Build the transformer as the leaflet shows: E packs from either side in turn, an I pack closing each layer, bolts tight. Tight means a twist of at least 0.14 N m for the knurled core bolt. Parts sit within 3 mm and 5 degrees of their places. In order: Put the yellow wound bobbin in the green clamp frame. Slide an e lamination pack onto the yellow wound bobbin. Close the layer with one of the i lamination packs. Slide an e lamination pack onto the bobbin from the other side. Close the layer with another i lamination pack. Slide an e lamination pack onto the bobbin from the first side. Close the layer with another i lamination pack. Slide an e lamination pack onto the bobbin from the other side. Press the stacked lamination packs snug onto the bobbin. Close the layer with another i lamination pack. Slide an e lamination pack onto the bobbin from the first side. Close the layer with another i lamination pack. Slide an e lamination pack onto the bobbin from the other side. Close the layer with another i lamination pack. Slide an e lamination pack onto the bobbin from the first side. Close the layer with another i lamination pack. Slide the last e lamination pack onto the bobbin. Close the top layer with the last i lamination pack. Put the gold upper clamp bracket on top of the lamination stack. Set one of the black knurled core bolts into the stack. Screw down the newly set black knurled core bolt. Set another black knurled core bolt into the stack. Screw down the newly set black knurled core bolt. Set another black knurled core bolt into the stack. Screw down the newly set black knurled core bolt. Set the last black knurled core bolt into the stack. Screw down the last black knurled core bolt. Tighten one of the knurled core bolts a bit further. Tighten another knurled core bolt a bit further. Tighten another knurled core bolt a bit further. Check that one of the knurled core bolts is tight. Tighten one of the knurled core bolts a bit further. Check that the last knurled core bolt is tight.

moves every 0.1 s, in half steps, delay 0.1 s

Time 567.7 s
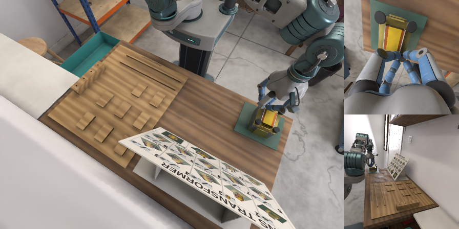C565 R589629324500600500449500586016t500484657i518500657m500519657r483500657e537550371

Rt500507496i488500494m500486493r514500493
Rt500501500i496500498m500495498r505500498
R500506500500504500500t500501500i495500498m500494497r506500497
R500506500500536500500t500502499i494500497m500492496r508500496
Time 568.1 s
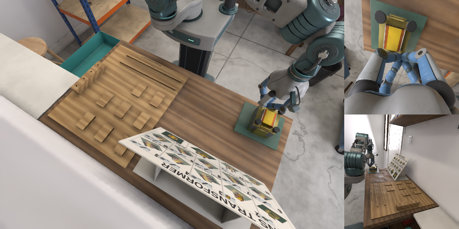C565 R589629324500600500449500586004t500489654i512500654m500512654r489500654e537550371

R500506500500570500500t500503498i493500496r509500495
R500506500500586500500t500504498i491500496m500490495r510500495
R500506500500588500500t500505498i490500495m500489494r511500494
R500506500501588502500t500506497i489500494m500488493r512500493e502508499
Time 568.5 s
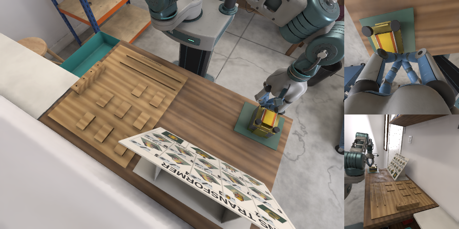C565 R589629324501600500497500600004t500489654i512500654m500512654r489500654e536549371

R502506499501590502500i488500493m500487492r513500492
R500506500500590500500t500507496i487500492m500486492r514500491
R500506500500590500500i486500492m500485491r516500491
R502506499500588500500t500508495i485500491m500484490r517500490
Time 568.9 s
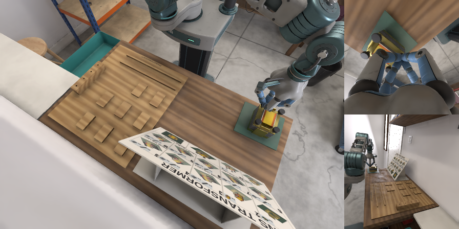C565 R589629324500600500559500581003t500489654i512500654m500512654r489500654e536549371

R503506500500588500500t500509495i484500490m500482490r518500489
R503506500500590500500i483500489m500481488r519500488e502506499
R503506500502590499500t500510494i482500489
R502506499502588499500t500511494i481500488m500479487r521500487
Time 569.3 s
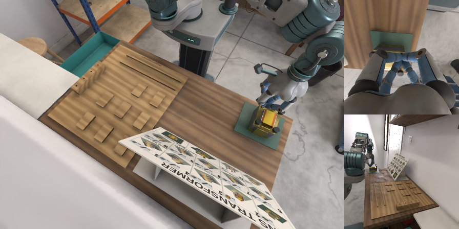C565 R589629324500600500596500527003t500489654i512500654m500512654r489500654e537549372

R503506500500588500500t500512493i480500487m500478486r522500486
R503506500500590500500i479500486m500477485r523500485
R503506500500590500500t500513492i478500485m500477484r524500484e502506499
R503506497500588500500
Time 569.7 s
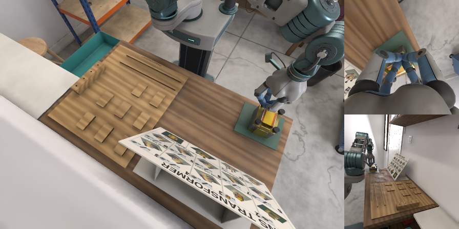C565 R589629324500600500593500463003t500489654i512500654m500512654r489500655e537548371

R503506497500588500500
R503506497502590499500
R503506497502590499500
R503506497500590500500e498504501
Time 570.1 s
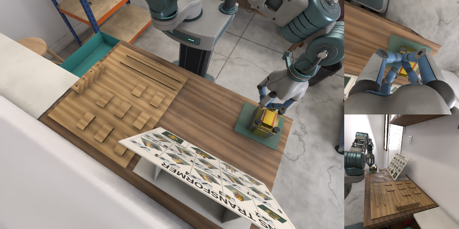C565 R589629324500600500551500414003t500489654i512500654m500512654r489500655e537549371

R503504497499590498500
R503504497499590498500
R503504497500590500500
R503504497500590500500e500506497
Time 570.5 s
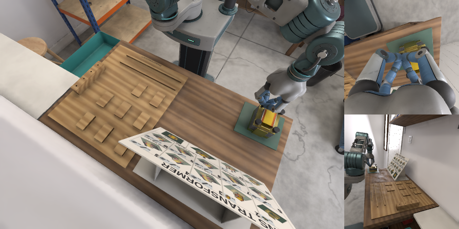C565 R589629324500600500487500401003t500489654i512500654m500512654r489500655e537548371

R503504497499590498500
R503504497499590498500
R503504497499590498500
R503504497500590500500
